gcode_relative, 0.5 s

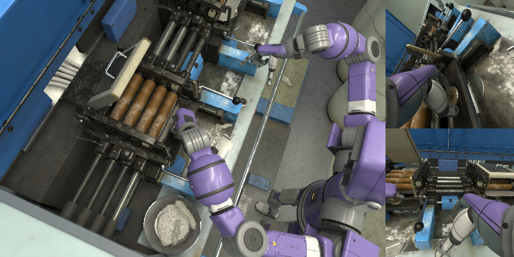R 417 -249 197, 16 48 -86, 94 -33 -1, 72, tips 15 -12 123, 15 106 123, 6 43 75, -10 41 66. L 598 17 125, 46 11 -88, -27 96 -2, 30, tips 15 -16 124, 15 -76 125, 6 -46 62, -10 -43 56. Base. Camera 385 346 1067, 16 -34 -93, -92 -40 -1

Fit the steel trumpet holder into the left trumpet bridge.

T1 G91 G1 X0.4 Y-0.6 Z-50.2 A-0.3 B-0.2 C0.0 S51.2
T1 M100 (thumb) 0.0 12.9 0.7
T1 M100 (index) -0.8 -19.6 1.1
T2 G91 G1 X0.0 Y0.0 Z0.0 A0.0 B0.0 C0.0 S31.4
T2 M100 (thumb) 0.1 13.1 2.2
T2 M100 (index) -1.1 -12.9 2.1
